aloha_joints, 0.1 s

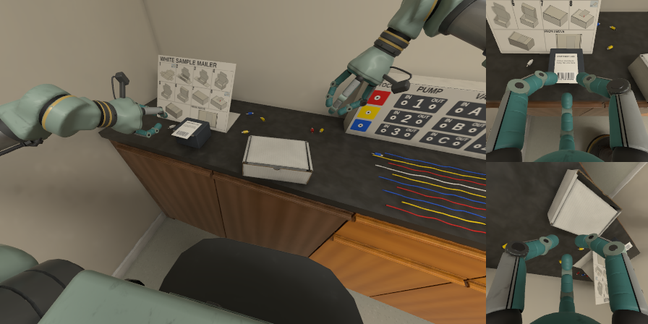R joints 113 26 -96 58 -95 115 85, 596 -148 244, -1 34 -94, -5 94 34, 29, tips 0 -23 147, 19 11 146, -19 11 146. L joints 137 88 -125 131 -135 61 -31, 500 391 195, 84 -12 -53, 14 -89 43, 32, tips 0 24 146, 21 -12 147, -21 -12 146. Torso joints 393. Base. Head 13 46. Camera 103 19 474, 68 15 -72, 22 -98 0
[2.397, 1.544, -2.182, 2.281, -2.359, 1.061, -0.540, 0.23, 0.000, 0.024, 0.146, 0.021, -0.012, 0.147, -0.021, -0.012, 0.146, 1.971, 0.457, -1.677, 1.017, -1.665, 1.999, 1.478, 0.20, 0.000, -0.023, 0.147, 0.019, 0.011, 0.146, -0.019, 0.011, 0.146, 0.393, 0.000, 0.000, 0.000, 0.219, 0.799]

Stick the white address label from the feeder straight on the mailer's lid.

[2.346, 1.547, -2.152, 2.283, -2.375, 1.048, -0.528, 0.23, 0.000, 0.024, 0.146, 0.021, -0.013, 0.147, -0.021, -0.012, 0.147, 1.960, 0.464, -1.667, 1.035, -1.670, 1.988, 1.493, 0.20, 0.000, -0.022, 0.147, 0.019, 0.011, 0.147, -0.020, 0.011, 0.147, 0.365, 0.000, 0.000, 0.000, 0.218, 0.799]
